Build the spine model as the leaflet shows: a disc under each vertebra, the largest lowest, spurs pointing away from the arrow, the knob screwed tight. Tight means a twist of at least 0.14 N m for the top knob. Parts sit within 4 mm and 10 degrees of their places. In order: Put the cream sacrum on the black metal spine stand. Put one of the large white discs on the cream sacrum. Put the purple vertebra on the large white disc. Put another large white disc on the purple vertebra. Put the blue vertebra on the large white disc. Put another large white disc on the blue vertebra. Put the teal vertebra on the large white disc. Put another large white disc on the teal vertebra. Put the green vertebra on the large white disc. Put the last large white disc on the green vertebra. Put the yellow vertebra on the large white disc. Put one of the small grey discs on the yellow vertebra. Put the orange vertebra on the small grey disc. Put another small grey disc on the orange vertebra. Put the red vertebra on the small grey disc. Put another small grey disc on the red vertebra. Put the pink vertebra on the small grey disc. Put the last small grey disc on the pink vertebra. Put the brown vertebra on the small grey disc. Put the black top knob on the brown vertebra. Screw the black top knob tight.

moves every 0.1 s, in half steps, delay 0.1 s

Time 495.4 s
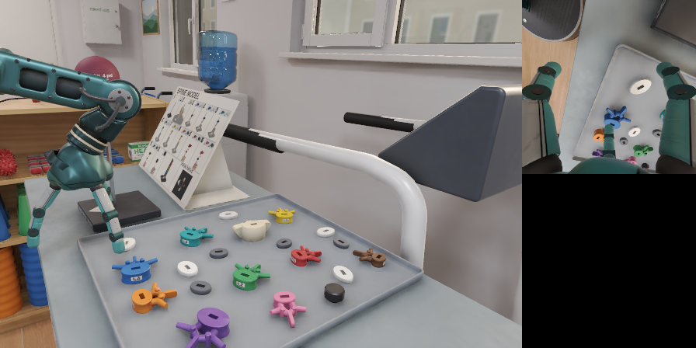C518 R429573392500600500589500546148t500416653i573542653m427542653e388490377

hold
R500500500500502500500
R500500500500506500500
R501502497500514500500
R503502497500522500500
R502502495500528500500
R504500494500532500500
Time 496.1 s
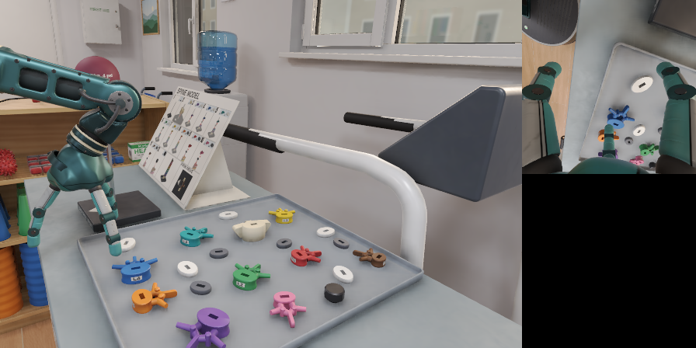C518 R430573392500600500593500537148t500416653i573542653m427542653e390489377

R503500492500536500500
R504500494500536500500
R502502493500536500500
R505498492502536499500
R505498492502536499500
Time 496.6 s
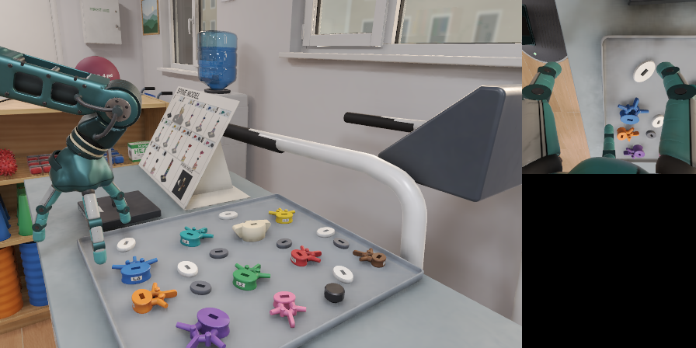C518 R431574390500600499600500506148t500416653i573542653m427542653e390490373

R507496491500536500500
R507494491501536502500
R511492489500536500500
R513490489500536500500
R511490489500536500500
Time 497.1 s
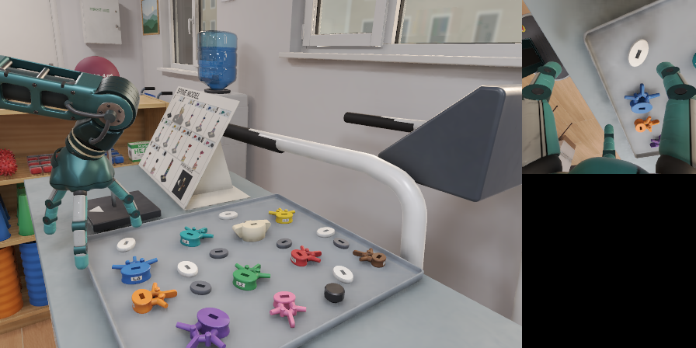C518 R433572388500600500596500473148t500416653i573542653m427542653e389494368

R513488489502536499500
R513488489502536499500
R515486490500536500500
R517484489500536500500
R520480490500536500500
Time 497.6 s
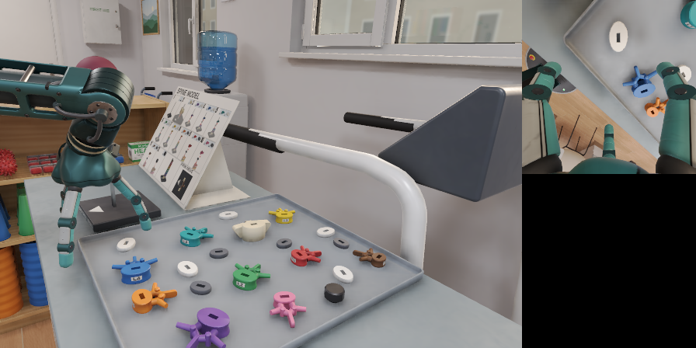C518 R436569385500600500582500442148t500416653i573542653m427542653e387497363

R522478490500536500500
R524474489500536500500
R526472490500536500500
R527470492499534498500
R525472493499530498500
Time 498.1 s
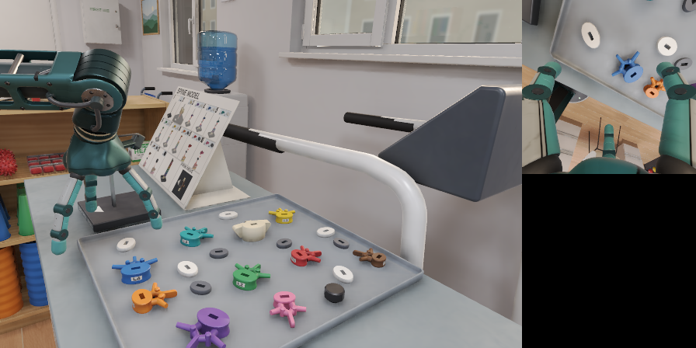C518 R442563382499600500558500419148t500416653i573542653m427542653e387497359

R519478493500522500500
R513484495500514500500
R507492497500508500500
hold
hold
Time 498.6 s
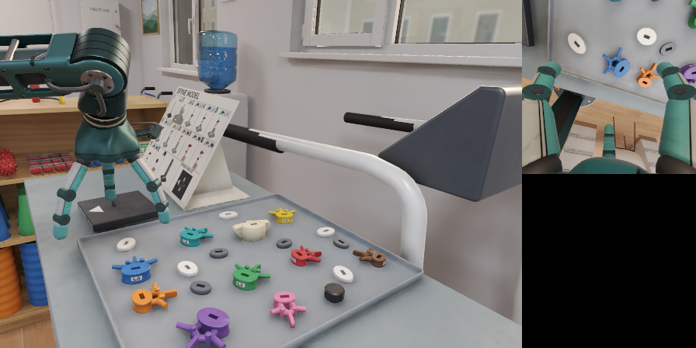C518 R446558381500600500542500409148t500416653i573542653m427542653e388496358

hold
R498502501
R497500503
R499500503 B500500498
B500500497
R501500502 B500500496
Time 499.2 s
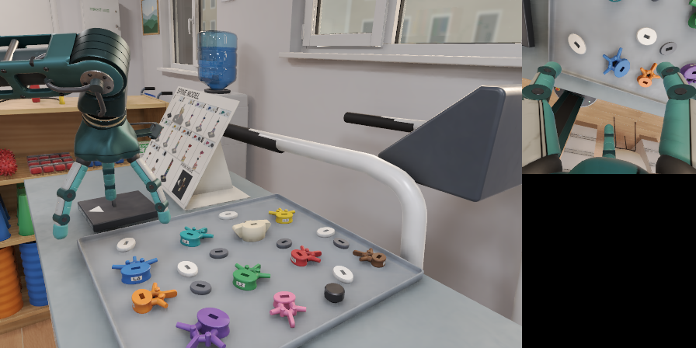C518 R446558381500600500542500409148t500416653i573542653m427542653e388497358

R497500503500498500500 B501500496
R496500506 B501500495
R497500508500498500500 B501500494
R497500510 B500500493
R497500510500498500500 B500500493
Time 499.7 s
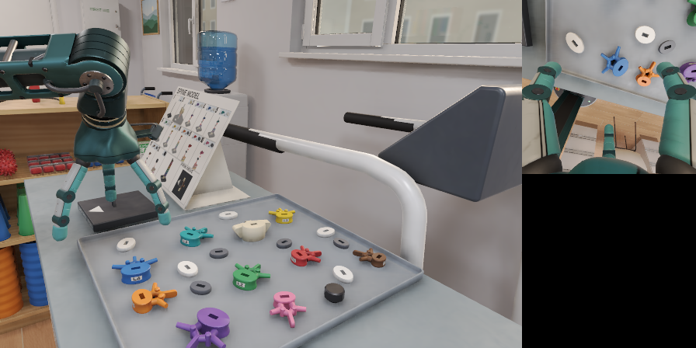C518 R447558380500600500542500409148t500416653i573542653m427542653e389497357

R495500510 B501500493
R494498513500496500500 B501500492
R493500515 B501500490
R496500517500496500500 B501500490
R494500517 B501500489
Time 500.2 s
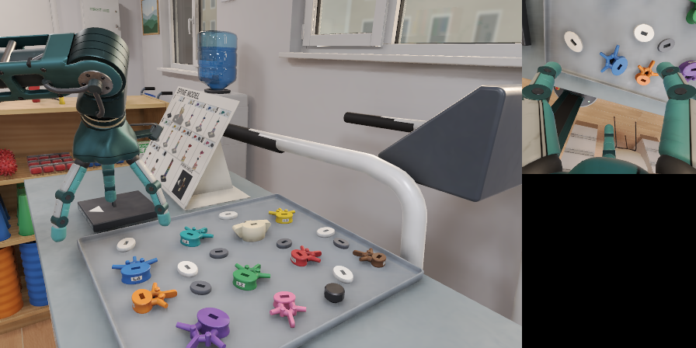C518 R447558379500600500541500409148t500416653i573542653m427542653e389498357

R492500518500496500500 B501500489
R490500519500496500500 B501500488
R491500521502494499500 B501500487
R491500523 B501500486
R492500524500496500500 B502500486
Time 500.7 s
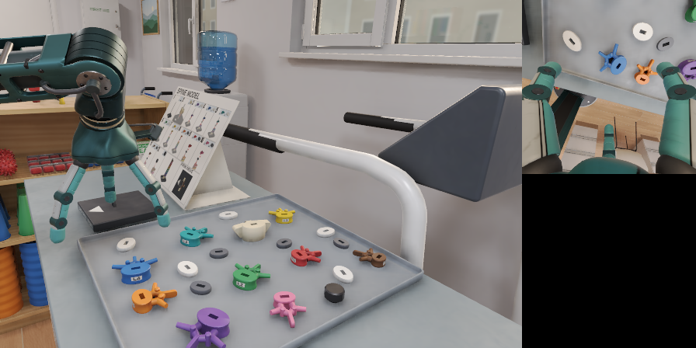C518 R447558378500600500541500409148t500416653i573542653m427542653e388499356

R491500527500494500500 B502500485
R491500527500494500500 B501500484
R489500528500494500500 B501500484
R487498528500494500500 B502500483
R488500530500494500500 B502500483
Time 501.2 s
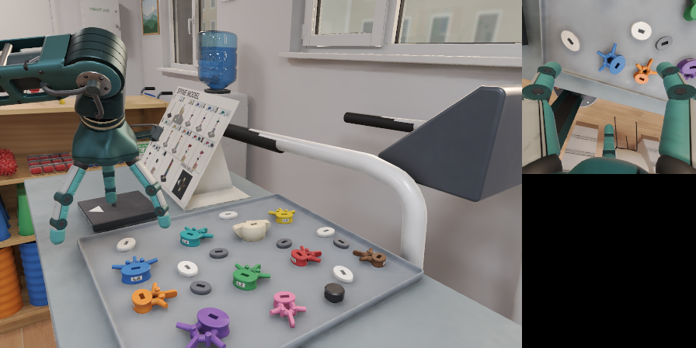C518 R447558377500600500540500408148t500416653i573542653m427542653e388500355

R489500532500494500500 B502500482
R489502532500492500500 B501500482
R487500533500492500500 B502500480
R487500533500492500500 B502500480
R488498535500492500500 B502500480
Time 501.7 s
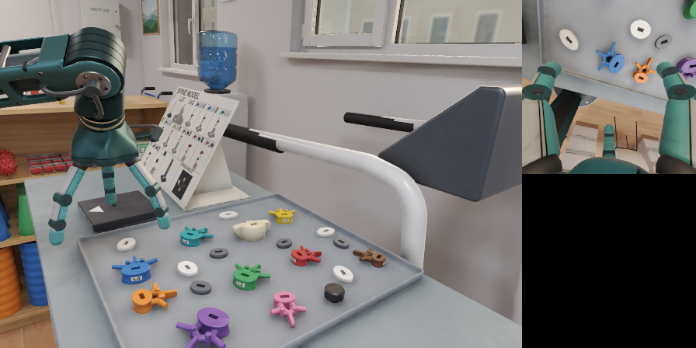C518 R447558376500600500540500408148t500416653i573542653m427542653e389501354

R486500537500492500500 B502500480
R485500540500492500500 B502500479
R485500540501492502500 B502500478
R485500540501492502500 B502500478
R485500540500492500500 B502500477
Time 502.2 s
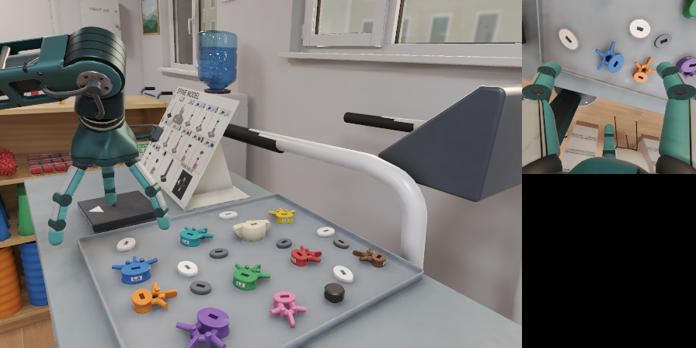C518 R448558376500600500540500408148t500416653i573542653m427542653e389502353

R486500542500492500500 B502500477
R486500542500492500500 B502500477
R484500542502490499500 B502500477
R482500543502490499500 B502500476
R483500545500492500500 B503500475
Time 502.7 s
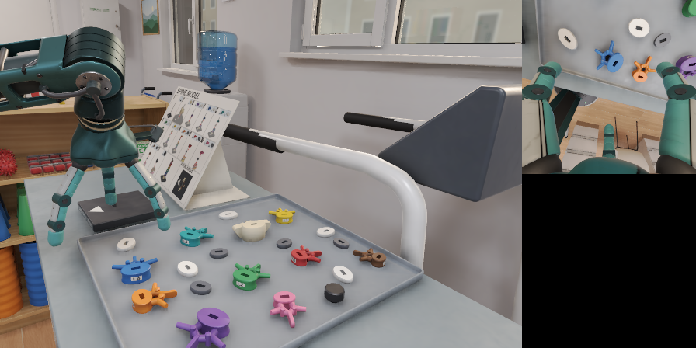C518 R448558376500600500539500408148t500416653i573542653m427542653e389503352

R483500545500492500500 B503500475
R485500544500490500500 B502500475
R484500547500490500500 B502500475
R482500548500490500500 B502500475
R482500548500490500500 B503500475
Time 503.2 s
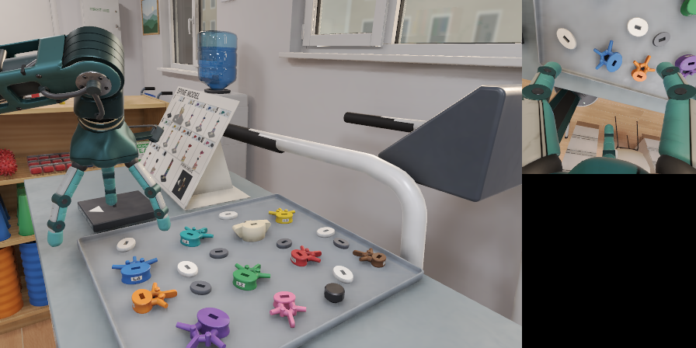C518 R448558375500600500538500408148t500416653i573542653m427542653e389505351

R484500547500490500500 B503500475
R484500549501490502500 B503500474
R484500549501490502500 B502500474
R484498547502490499500 B502500474
R482498548502490499500 B502500474
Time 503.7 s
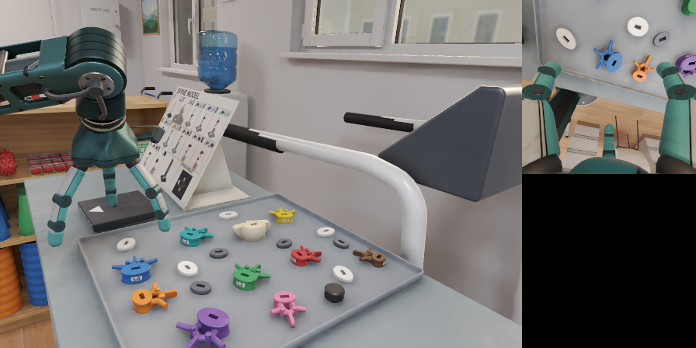C518 R448558375500600500538500408148t500416653i573542653m427542653e390505350

R481500550500490500500 B503500473
R482500549500488500500 B503500473
R482500549500488500500 B503500474
R482500549500490500500 B502500474
R481500550500490500500 B502500474
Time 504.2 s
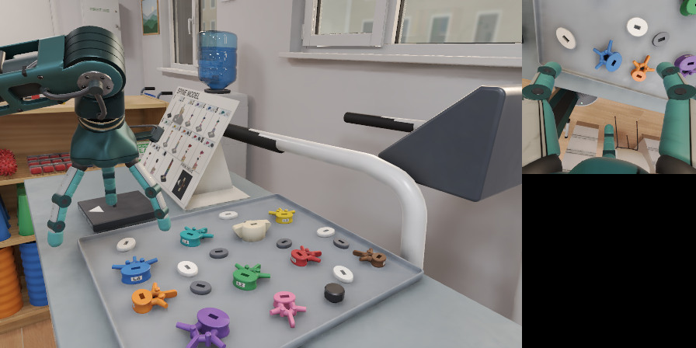C518 R448558375500600500539500408148t500416653i573542653m427542653e390506349

R481500550500490500500 B502500474
R482500549500490500500 B503500474
R484500549502490499500 B503500474
R484500549503490501500 B503500474
R482502549501490502500 B502500474
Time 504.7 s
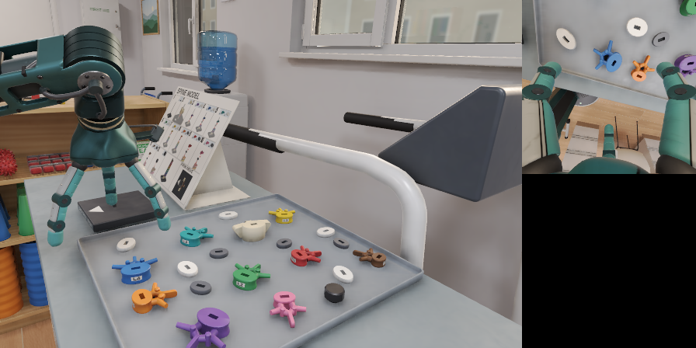C518 R448558375501600500538500408148t500416653i573542653m427542653e390506347

R482500549500490500500 B502500474
R481498550500488500500 B502500474
R480498548500488500500 B503500475
R482500548500490500500 B503500476
R484502547500490500500 B502500476
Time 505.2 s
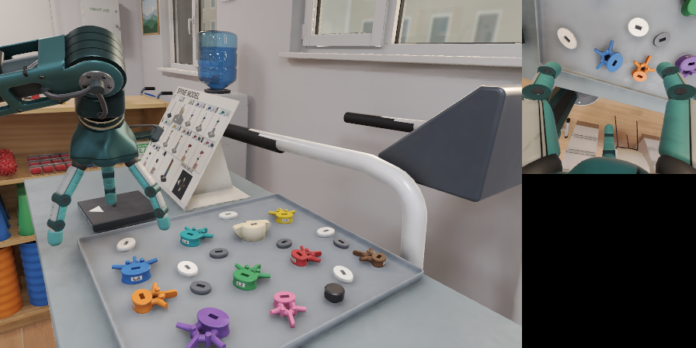C518 R448557375500600500539500408148t500416653i573542653m427542653e390506346

R485500546500490500500 B502500475
R484498547502490499500 B502500476
R483500545502490499500 B502500476
R483500545500490500500 B502500477
R485500544500492500500 B503500477
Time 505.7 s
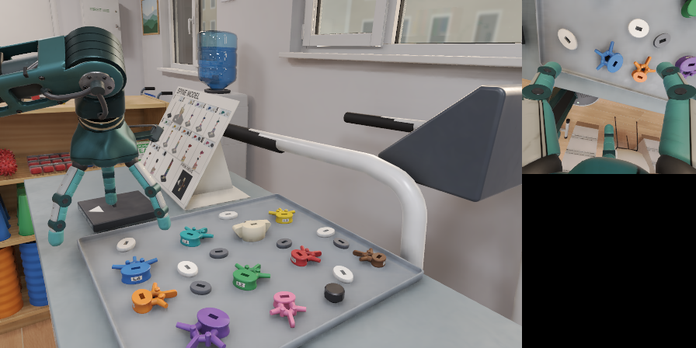C518 R448558376500600500539500408148t500416653i573542653m427542653e390506345

R485500544500492500500 B503500478
R485502544501490502500 B502500478
R484500542501490502500 B502500478
R486498542500492500500 B502500478
R485498540500492500500 B502500479
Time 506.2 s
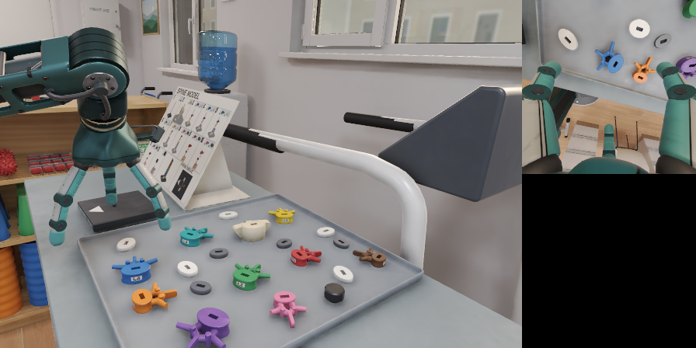C518 R448558376500600500539500408148t500416653i573542653m427542653e391506345

R485500540502492499500 B502500480
R485500540502492499500 B502500480
R487500539500492500500 B502500480
R486500537500492500500 B501500481
R486500537500492500500 B501500482
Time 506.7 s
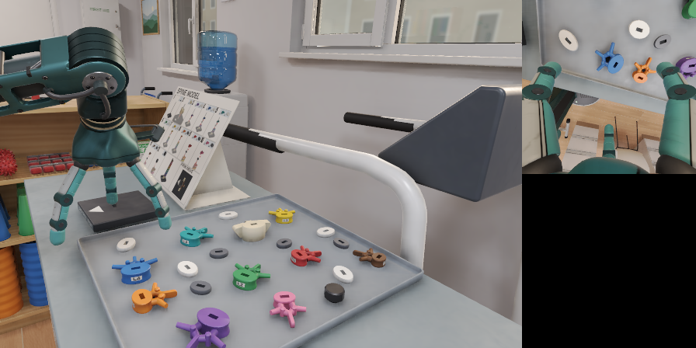C518 R448558377500600500539500408148t500416653i573542653m427542653e391506344

R486500535500492500500 B502500483
R488498535500492500500 B502500483
R489500532500492500500 B502500483
R489500532500494500500 B501500484
R489500532502494499500 B501500485
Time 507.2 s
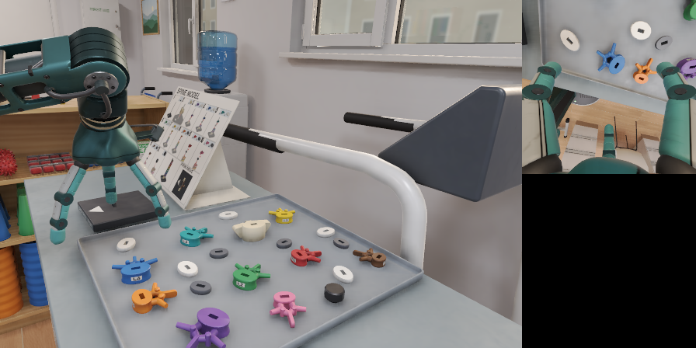C518 R448558377500600499540500408148t500416653i573542653m427542653e391505344

R489498532502494499500 B501500486
R489498528500494500500 B502500486
R491500527500494500500 B502500487
R492502524500494500500 B501500487
R490500525500494500500 B501500488
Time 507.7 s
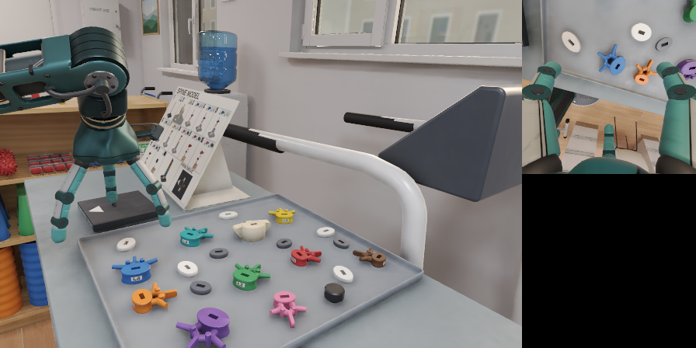C518 R447558378500600500540500408148t500416653i573542653m427542653e391505343

R490500523500494500500 B501500489
R491500523 B501500490
R491500523500496500500 B501500490
R493498520500496500500 B501500491
R494500517500496500500 B501500492
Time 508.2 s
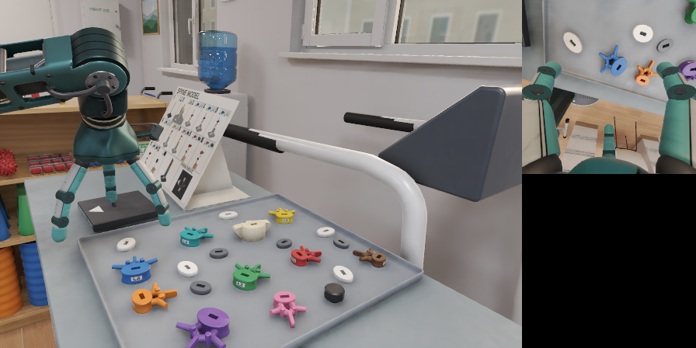C518 R447558379500600500541500409148t500416653i573542653m427542653e391504343

R495500515501496502500 B501500493
R493500515500496500500 B501500493
R495500515 B500500494
R496500512500498500500 B500500495
R495498510 B500500496
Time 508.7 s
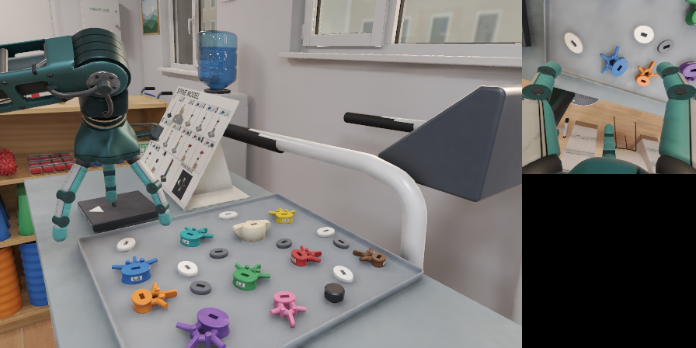C518 R447558379500600500541500409148t500416653i573542653m427542653e391504343

R495500510500496500500 B501500497
R497500508 B500500497
R498500505
R498500505
hold
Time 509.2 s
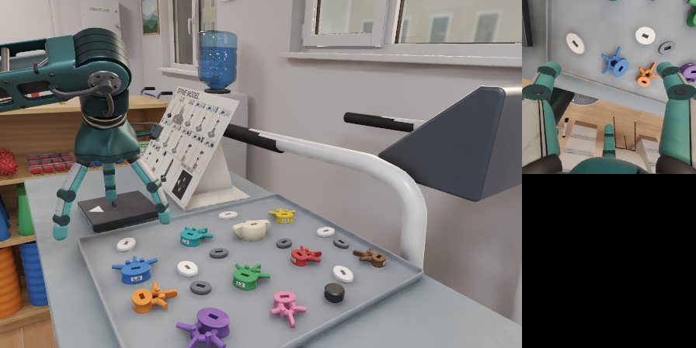C518 R447558380500600500542500409148t500416653i573542653m427542653e391503344

R497498503 B501500500
R497498503 B502500500
R495500504 B504500500
R494502507 B505500500
R492500507 B506500500
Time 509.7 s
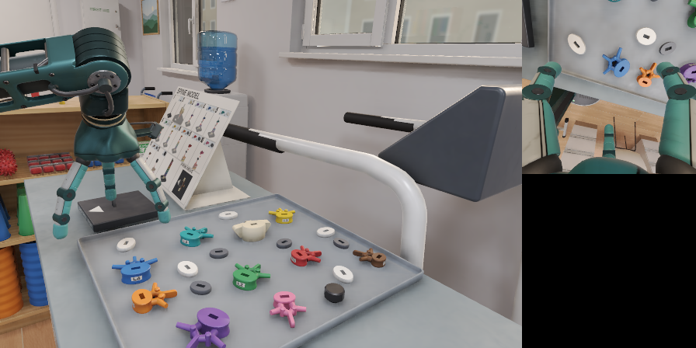C518 R446558381500600500542499409148t500416653i573542653m427542653e391504343

R491500510 B507500500
R488500513 B508500500
R486500514 B509500500
R486500514 B510500500
R486500514 B511500500
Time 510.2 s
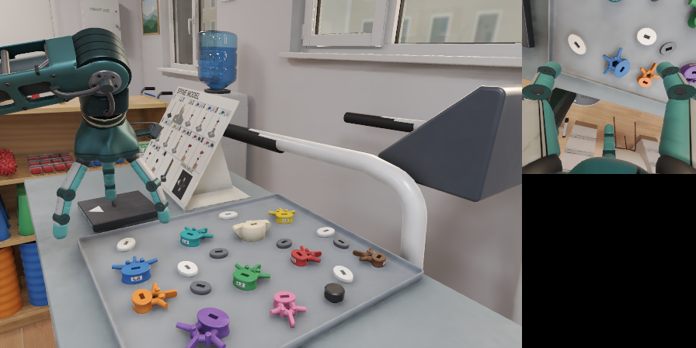C518 R446558381500600499542499409148t500416653i573542653m427542653e392505342

R485500516 B512500500
R482500520 B513500500
R480500520 B514500500
R480500520 B515500500
R480500520 B516500500
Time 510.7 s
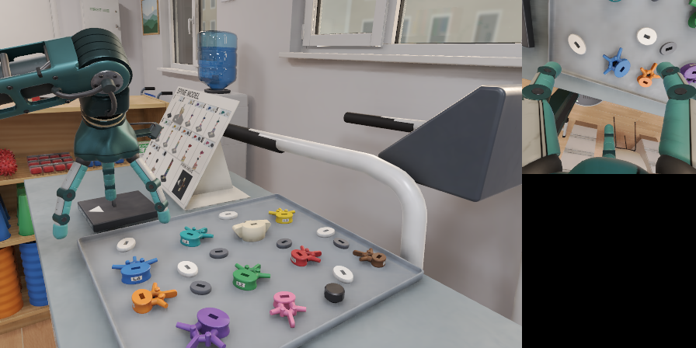C518 R446558381500600499542499409148t500416653i573542653m427542653e393507339

R479500523 B516500500
R477500524 B516500500
R477500524 B517500500
R475500524 B517500500
R477500524 B517500500
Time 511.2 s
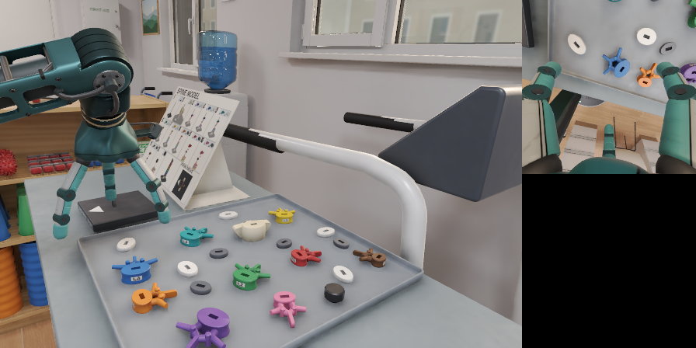C518 R446558381500600499542499409148t500416653i573542653m427542653e396509335

R475500524 B517500500
R476500526 B518500500
R476500526 B518500500
R478500526 B518500500
R477500524 B517500500
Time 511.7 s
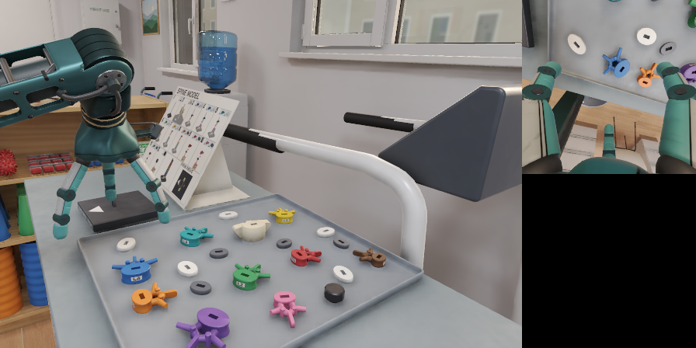C518 R446558381500600499542499409148t500416653i573542653m427542653e398511331

R477500524 B516500500
R477500524 B516500500
R477500524 B516500500
R478500521 B516500500
R480500520 B515500500
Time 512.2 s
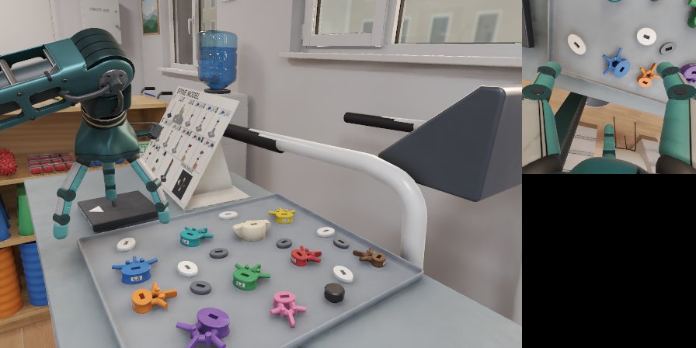C518 R446558381500600499542499409148t500416653i573542653m427542653e401511327

R482498520 B514500500
R482498520 B513500500
R484500519 B512500500
R483500517 B511500500
R484500515 B510500500
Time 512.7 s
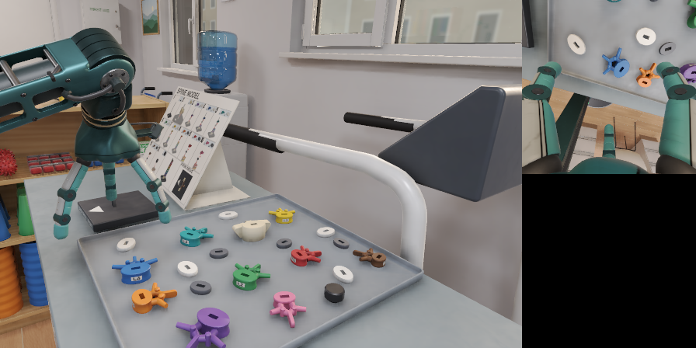C518 R446558381500600499542499409148t500416653i573542653m427542653e404512324

R488500513 B510500500
R489500511 B508500500
R491500510 B507500500
R491500510 B506500500
R492500507 B505500500
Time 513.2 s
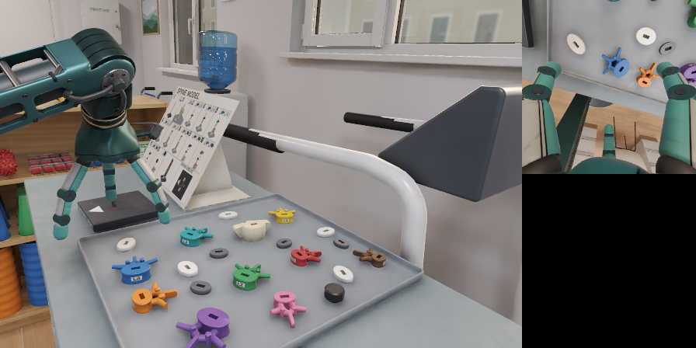C518 R446558381500600500542500409148t500416653i573542653m427542653e405512322

R495498504 B503500500
hold
B501500501
hold
hold
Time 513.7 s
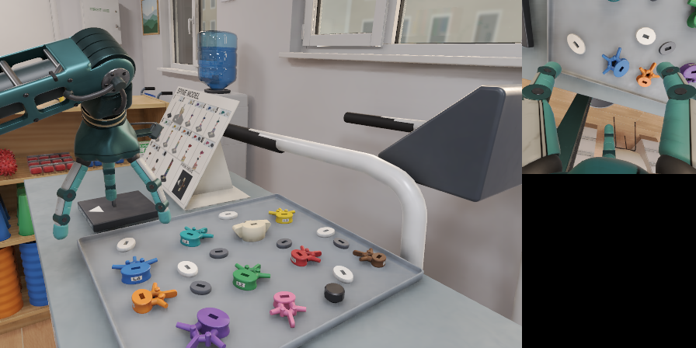C518 R446558381500600500542500409148t500416653i573542653m427542653e406512321

B500500502
R501500497 B500500503
B500500504
R501500497 B501500504
R501500497 B501500505
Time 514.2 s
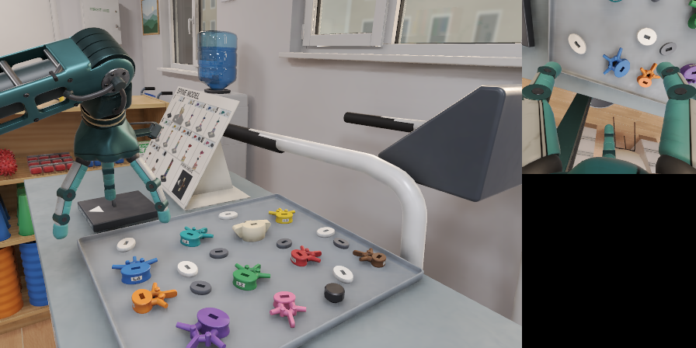C518 R446558381500600500543500410148t500416653i573542653m427542653e406512321

R505500496500502500500 B501500505
R504500494 B501500506
R504500494500502500500 B501500507
R504500494500502500500 B501500508
R504500494500504500500 B501500508
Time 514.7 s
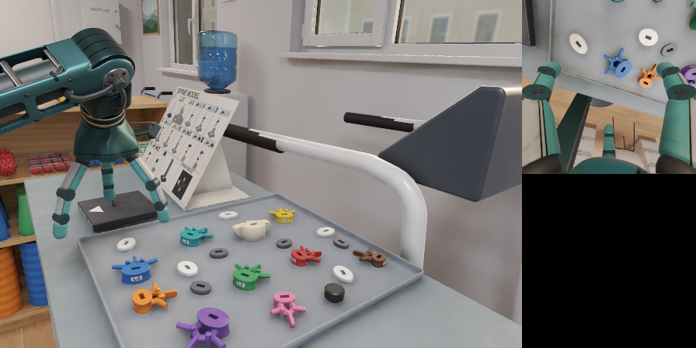C518 R446558381500600500544500410148t500416653i573542653m427542653e406512321

R506500493 B501500508
R507500491500504500500 B502500509
R507500491 B502500510
R507500491500504500500 B502500511
R507500491500504500500 B502500511
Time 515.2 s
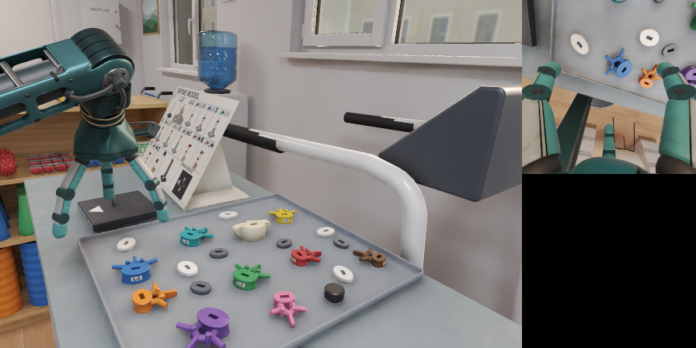C518 R445558382500600500544500410148t500416653i573542653m427542653e406513321

R509500490500504500500 B502500512
R508500488500504500500 B502500513
R510500488500504500500 B502500514
R510500488500506500500 B502500514
R512500487500506500500 B502500514
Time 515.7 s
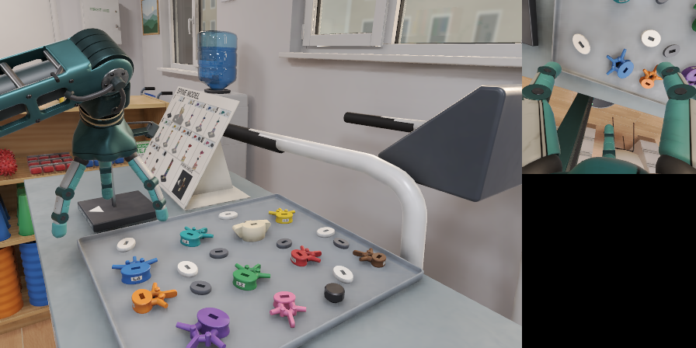C518 R445558382500600500544500410148t500416653i573542653m427542653e407513321

R512500487500506500500 B502500515
R513500484500506500500 B502500516
R513500484500506500500 B503500516
R513500484500506500500 B503500517
R513500484500506500500 B503500517
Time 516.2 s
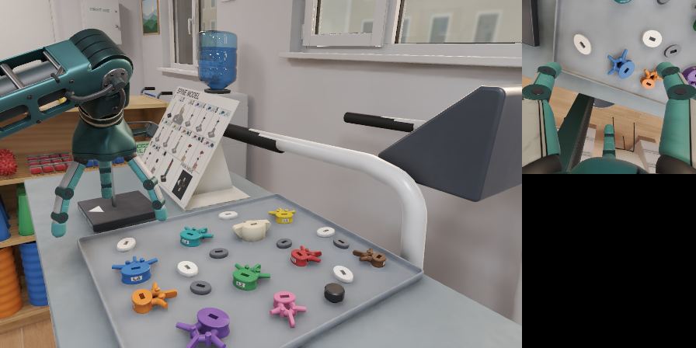C518 R444558383500600500544500410148t500416653i573542653m427542653e407514321

R515500484500506500500 B503500518
R515500484500506500500 B503500518
R514500482500506500500 B503500519
R514500482500508500500 B503500519
R516498481500508500500 B503500520
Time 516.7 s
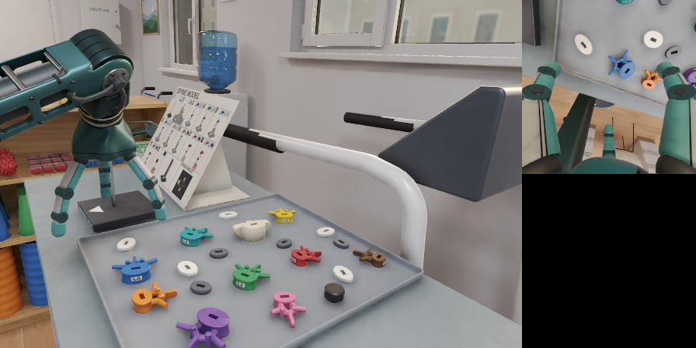C518 R444558383500600500545500411148t500416653i573542653m427542653e408515321

R518498480500508500500 B503500521
R516500481500508500500 B503500521
R516500481499508498500 B503500521
R519500478499508498500 B503500521
R519500478500508500500 B504500522
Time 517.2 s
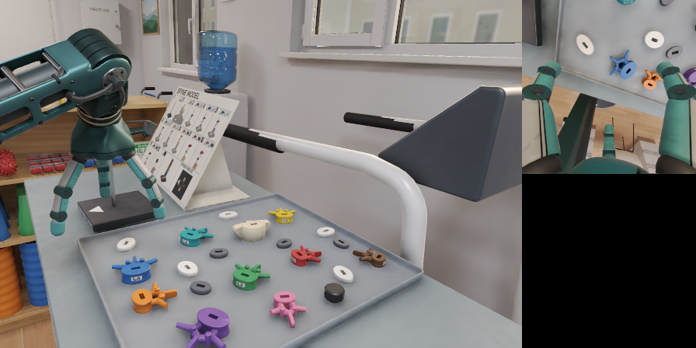C518 R443558384500600500545500411148t500416653i573542653m427542653e408516320

R519500478500508500500 B504500523
R519500478500508500500 B504500523
R519500478500510500500 B504500523
R519500478500510500500 B504500523
R519500478500508500500 B503500524
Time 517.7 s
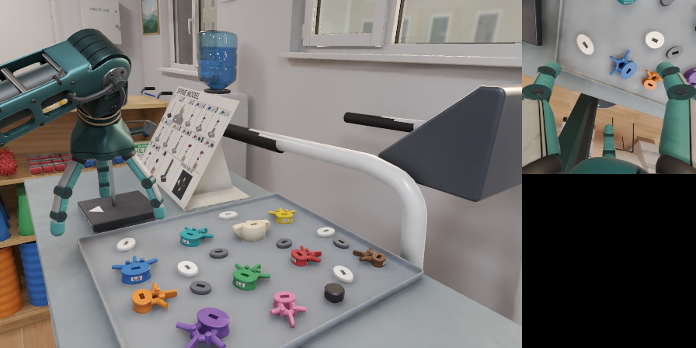C518 R443558384500600500545500411148t500416653i573542653m427542653e409517320

R520500475498508501500 B503500524
R521500477500510500500 B504500525
R523500476500510500500 B504500525
R522500474500510500500 B504500525
R522500474499510498500 B504500525
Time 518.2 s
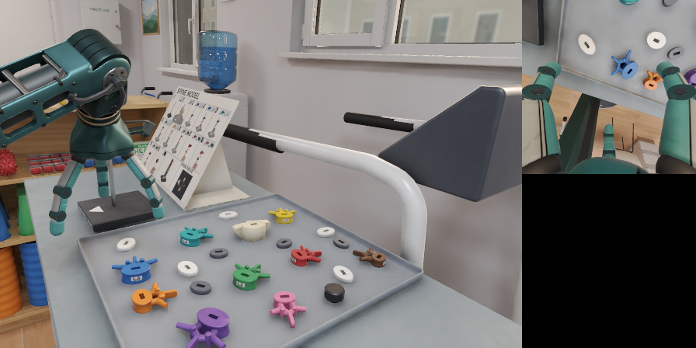C518 R443558384500600500546501411148t500416653i573542653m427542653e410518320

R520500475499510498500 B504500525
R522500474500510500500 B504500526
R522500474498510501500 B504500526
R522500474500510500500 B504500526
R524500474500510500500 B504500526
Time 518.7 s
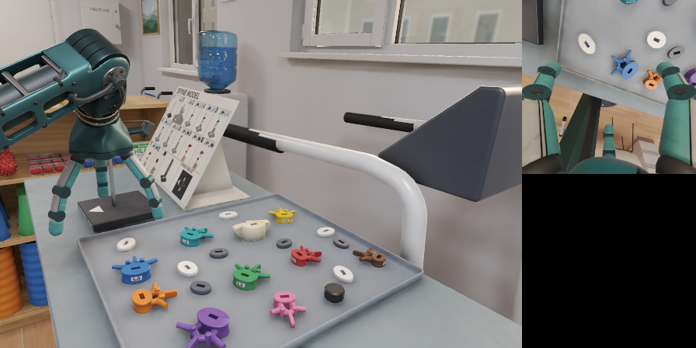C518 R443558384500600500546500411148t500416653i573542653m427542653e410519320

R524500474500510500500 B505500526
R522500474500510500500 B505500526
R522500474500510500500 B504500526
R524500474500510500500 B504500526
R524500474499510498500 B504500527
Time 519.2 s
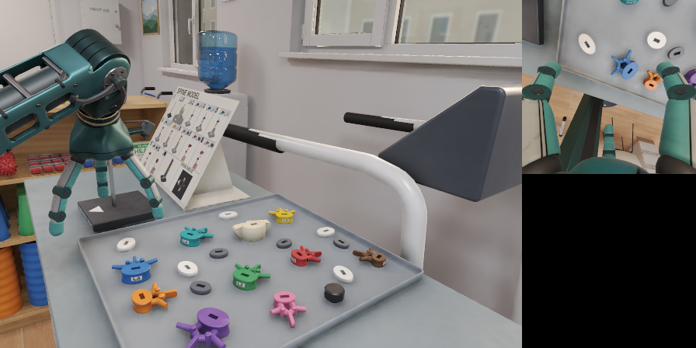C518 R443558384500600500546501411148t500416653i573542653m427542653e411520319

R522500474499510498500 B504500527
R522500474498512501500 B504500526
R524500472498512501500 B504500526
R526500473500510500500 B504500526
R524500474500510500500 B504500527
